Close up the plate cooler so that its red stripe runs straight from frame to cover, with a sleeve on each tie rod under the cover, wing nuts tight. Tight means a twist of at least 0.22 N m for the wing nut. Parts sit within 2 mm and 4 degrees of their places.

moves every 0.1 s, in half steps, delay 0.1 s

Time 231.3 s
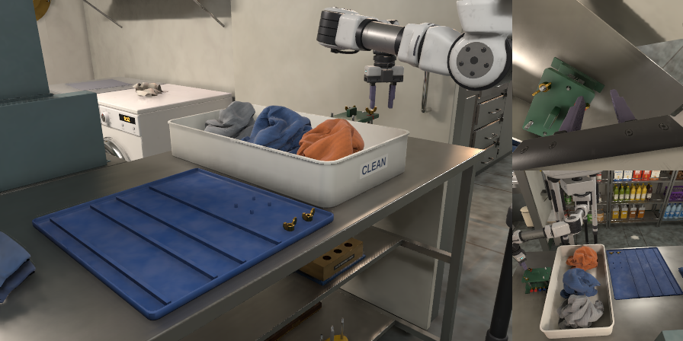C519 R600575598499600500600501501046e549510524

R500500457
R488500458
R474500472
R468502488
R466502505
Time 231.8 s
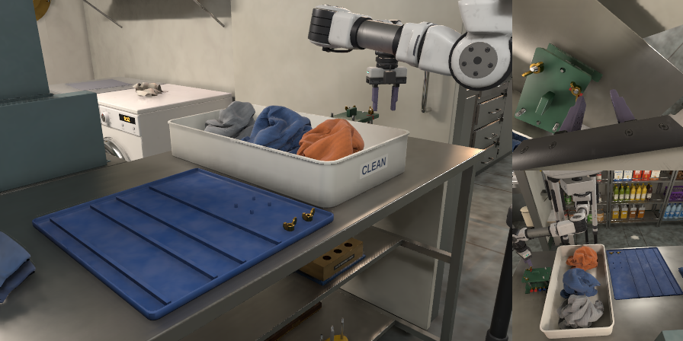C519 R598575590500600501600500500045e543509519

R470502519
R480500533
R492500540
R506500542
R518502537
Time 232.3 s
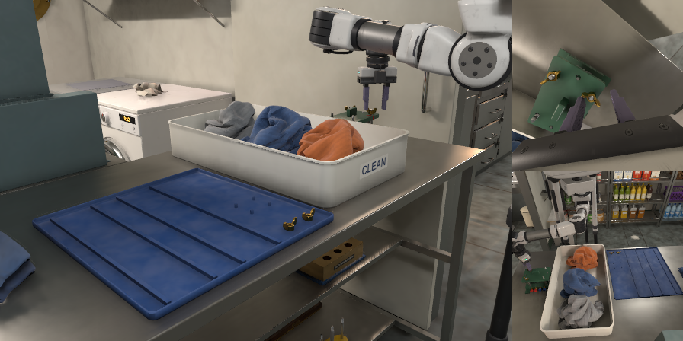C519 R593575596500600500600500501046e544510519

R529502522500500500500
R532500506
R532500488
R529500472
R515500461
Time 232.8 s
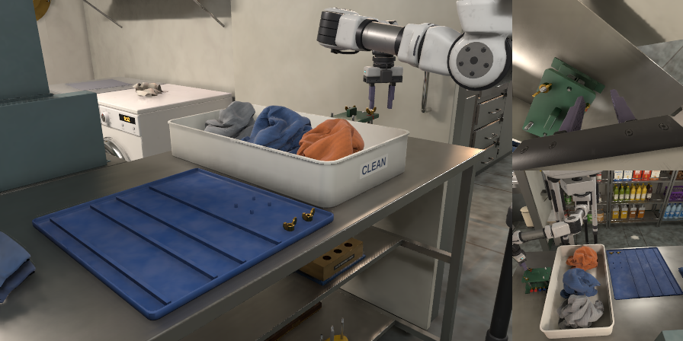C519 R599576599499600500600501501046e549511524

R502500457
R490500460
R476500469
R469500487
R467500501
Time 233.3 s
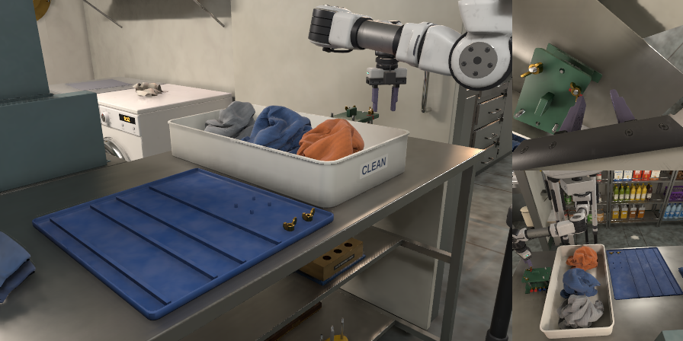C519 R598576590500600500600500501045e543509519

R470500516
R475502532
R489502541
R503500542
R518500537
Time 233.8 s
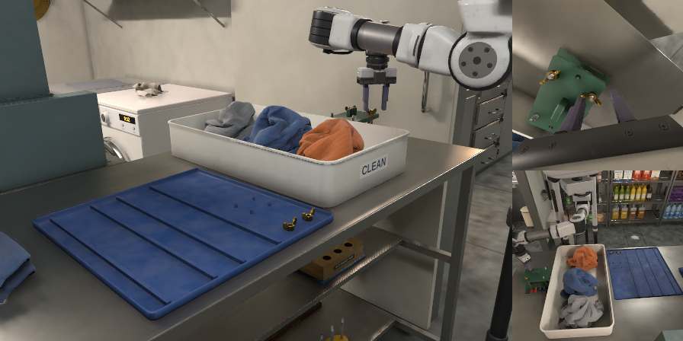C519 R593576596500600499600500501046e544510519

R528500526
R532502506
R532500491
R528500474
R520500464
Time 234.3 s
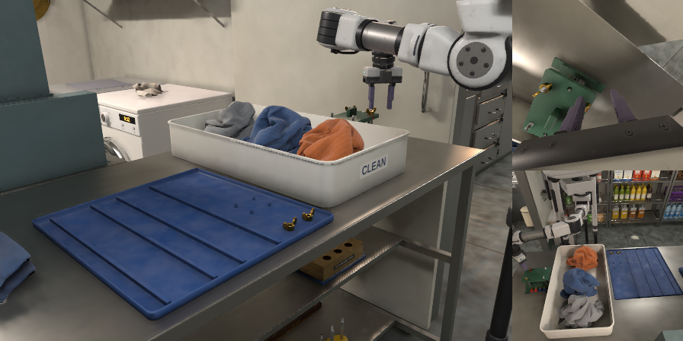C519 R599576599500600500600500501046e549511524

R504500459
R495500456e471502478
R478500468
R470502482
R467502501
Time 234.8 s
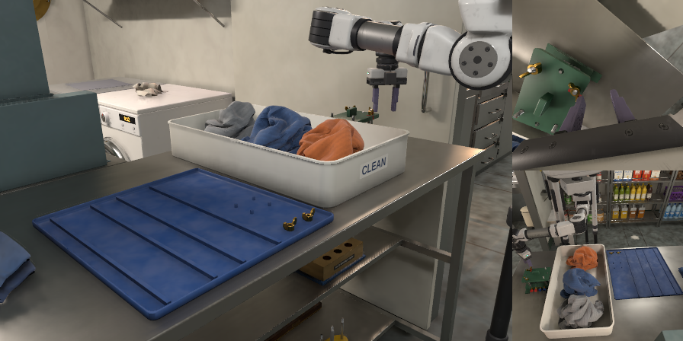C519 R598576590500600500600500501045e543510519

R467502514
R475500529
R486500541
R502500544
R514500539
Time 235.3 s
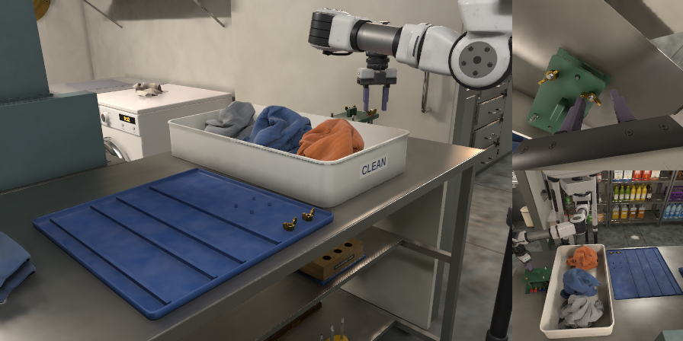C519 R592576596500600500600500501046e543511519

R527500523
R532500509
R531502492
R532502478
R523500464
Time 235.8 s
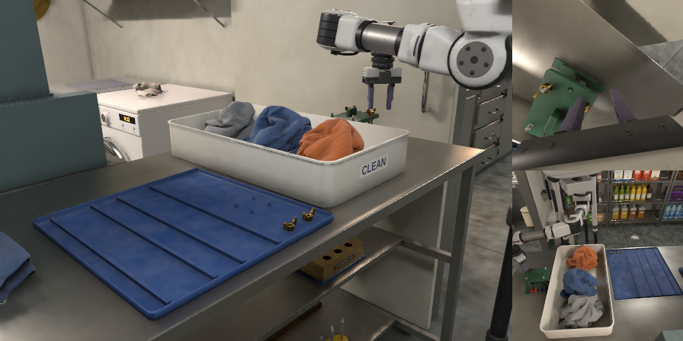C519 R599577599500600500600500501046e549512524

R507500458
R491500458
R482498466
R489488480
R497478495
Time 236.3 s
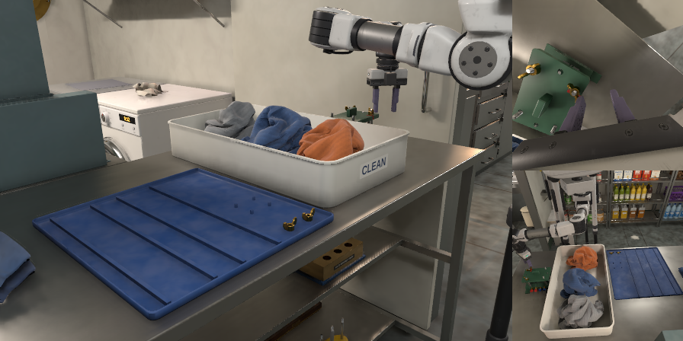C519 R599576590500600500600500501045e544510519

R478482510
R452496525500500500482
R448514527
R465524523
R487526512
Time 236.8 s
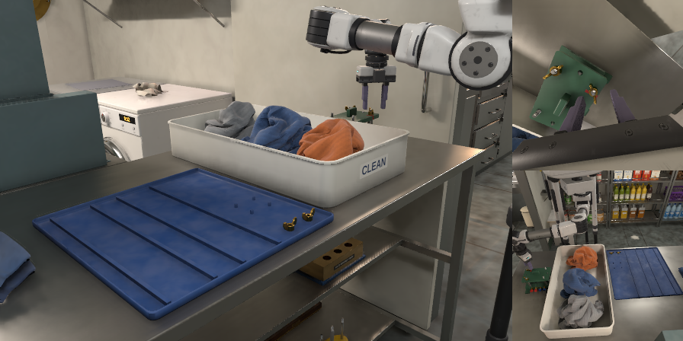C519 R591575594500600500600500501046e542510518

R496520505
hold
R500504500
hold
hold
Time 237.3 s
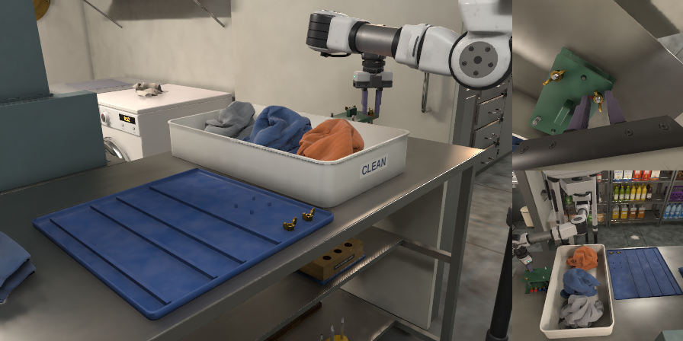C519 R590579595500600500600500501028e542512518

hold
hold
R500500500500500500480
hold
hold
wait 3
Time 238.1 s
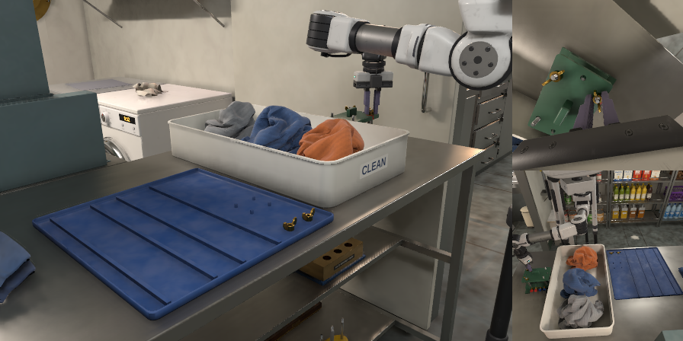C519 R590579595500600500600500501016e542512518

R498500499499524502500
R498500499499570502500
R498500499499604502500
R498500499500614500500
R500500500500616500500
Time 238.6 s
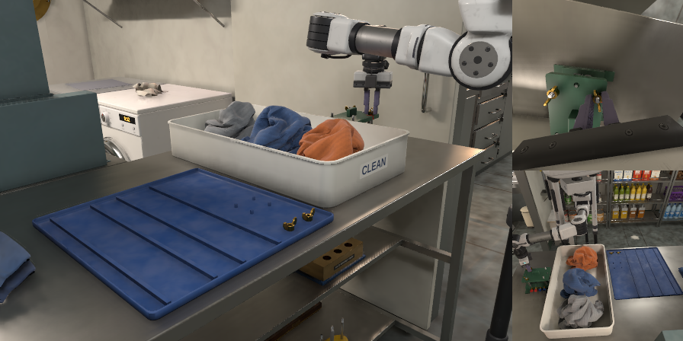C519 R590579595500600500587500451016e542513518

R500500500500616500500
R498500499499614502500
R498500499499612502500
R500500500500602500500
R503500500500586500500
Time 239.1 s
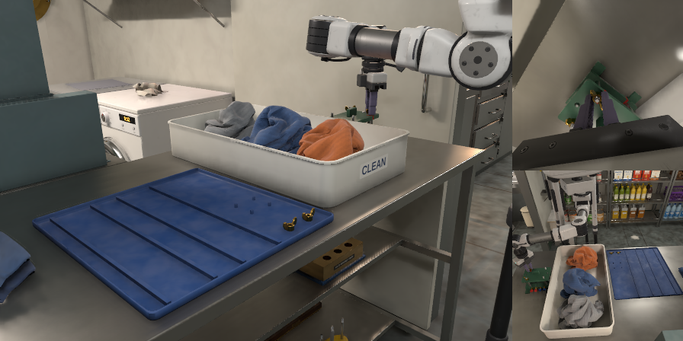C519 R589579595500600500497500400015e542515518

R501500498500568500500
R501500498500552500500
R501500498498534499500
hold
hold
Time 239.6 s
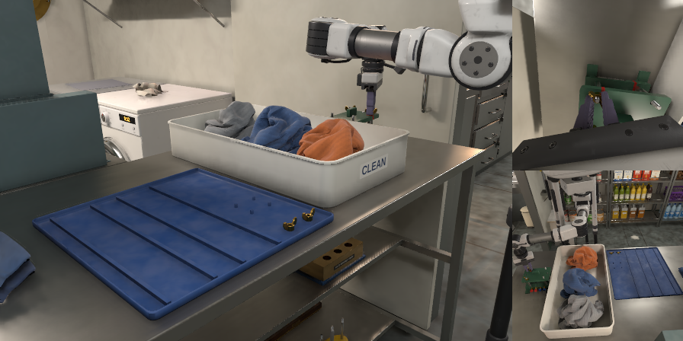C519 R589579595500600500459500409015e541515518

hold
R501500498500520500500
R501500498499534502500
R501500498499526502500
hold
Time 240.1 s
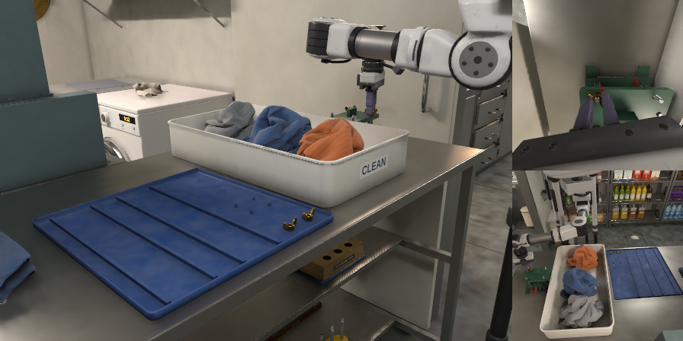C519 R590579595500600500447500415016e541516518

hold
R500500497498504499514
R501500498498504499511
hold
hold
hold
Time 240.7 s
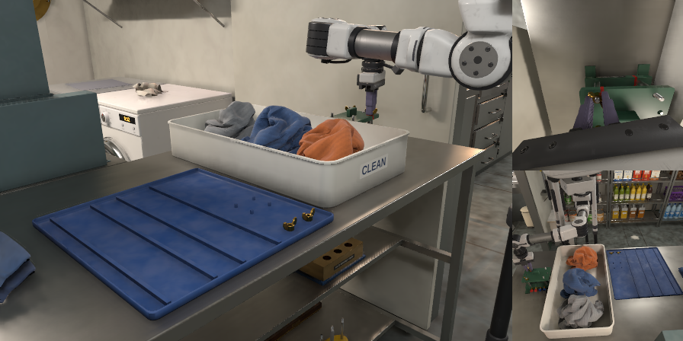C519 R590579595500600500446500416022e541516518

hold
hold
hold
R497470495
R492442485
R475432455502494501500
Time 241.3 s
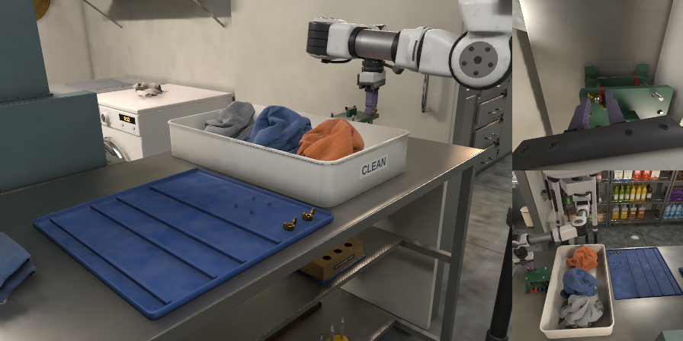C519 R590577595500600499445500416027e541515518

R459442422500486500500
R444458399500480500500e431478414
R441472388499476502500e430488403
R439484384497476500500e434490393
R439488384498476499500
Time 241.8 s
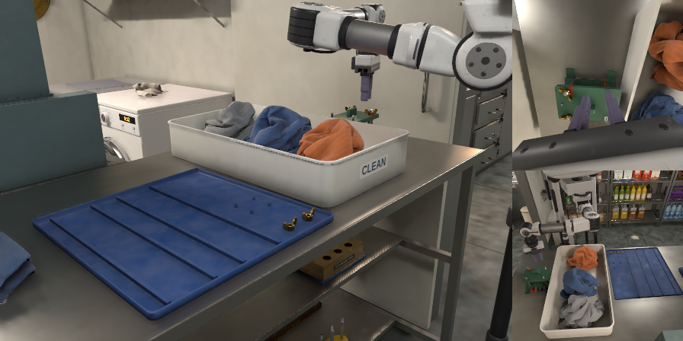C519 R579564575499600501456500410027e528508500

R439490384498476499500
R439492384497476500500
R439492384497476500500
R439492384498474499500
R439490384500474500500
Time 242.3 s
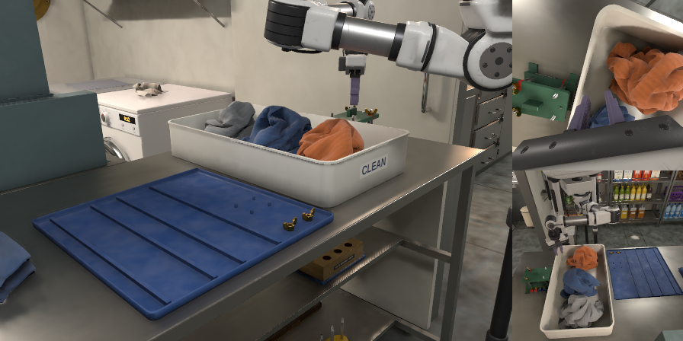C519 R564561545500600500476500403027e516505469

R440490383500476500500
R442490384497476500500
R440492385497476500500
R439494384498476499500
R439500384498476499500
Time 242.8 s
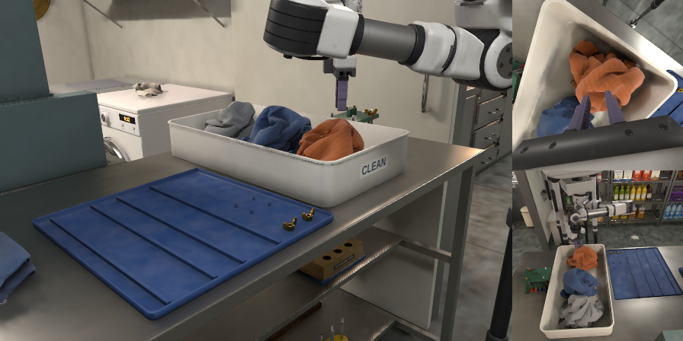C519 R549558515500600500497500400027e517506431

R440510385498476499500
R441522388499476502500
R441534391499474502500
R442544392499476502500
R445554395498476499500
